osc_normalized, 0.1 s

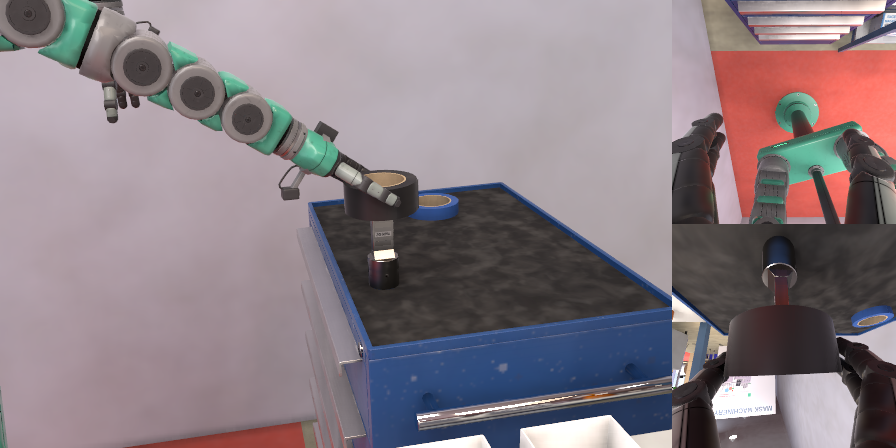R 737 -328 164, 80 -14 -59, 18 98 0, 106, tips 0 -63 146, 12 60 147, -12 59 147. L 436 19 290, 0 0 -100, -38 -93 0, 126, tips 0 75 145, 12 -74 147, -12 -74 147. Camera 216 -1210 467, 43 84 -33, 88 -47 -6

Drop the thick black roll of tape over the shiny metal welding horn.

[-0.001, 0.003, -0.091, 0.000, 0.000, 0.000, -0.45, 0.000, 0.000, 0.000, 0.000, 0.000, 0.000, 0.000, 0.000, 0.000, 0.000, 0.000, 0.000, 0.000, 0.000, 0.000, -1.00, 0.000, 0.000, 0.000, 0.000, 0.000, 0.000, 0.000, 0.000, 0.000]
